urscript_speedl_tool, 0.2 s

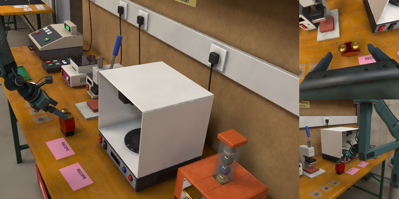R -314 674 1104, 59 70 40, 56 0 -83, 110. Camera 798, 4 48 88, 100 -8 0

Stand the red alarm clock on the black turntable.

speedl(in_tool([-0.047, -0.001, 0.084, 0.00, 0.22, -0.01]), a=5)
rq_move(0)
